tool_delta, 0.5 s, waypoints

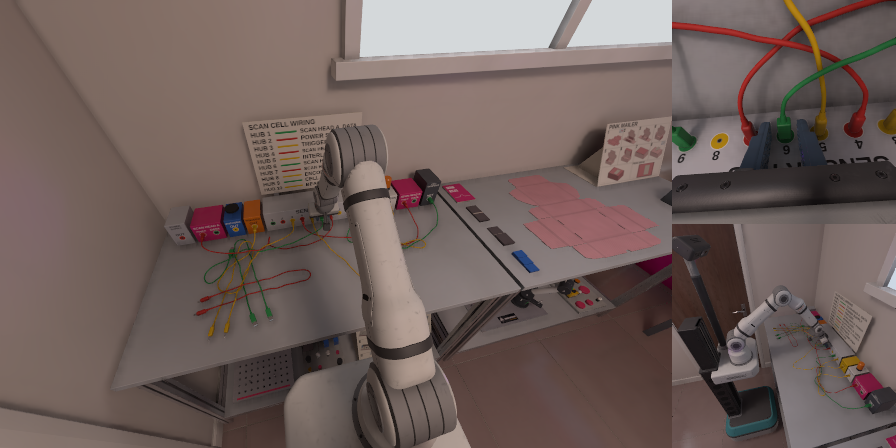R -59 677 734, -11 88 46, -97 0 -23, 28. Base. Camera 727, 0 70 72, 100 0 0

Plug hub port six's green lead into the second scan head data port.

R494518475500501500500
